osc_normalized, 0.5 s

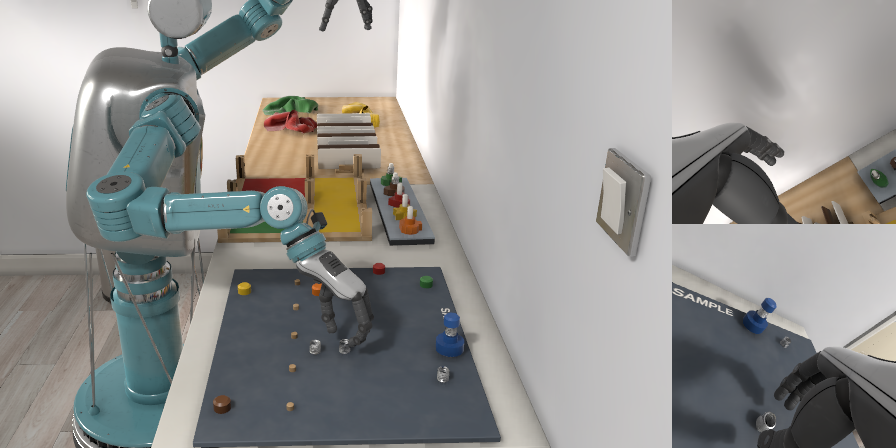R 346 -719 48, 2 -3 -100, 60 -80 3, 36, tips 15 22 124, 22 73 126, 4 72 125. L 561 81 413, 0 0 -100, -100 0 0, 96, tips 15 12 123, 21 -106 124, 4 -106 125. Base. Camera 103 -1614 652, 23 88 -41, 97 -25 0

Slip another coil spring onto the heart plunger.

[0.004, -0.011, -0.111, 0.000, 0.000, 0.000, 0.26, 0.000, 0.000, 0.000, 0.000, 0.000, 0.000, 0.000, 0.000, 0.000, 0.000, 0.000, 0.000, 0.000, 0.000, 0.000, -1.00, 0.000, 0.000, 0.000, 0.000, 0.000, 0.000, 0.000, 0.000, 0.000, 0.000, 0.000, 0.000]
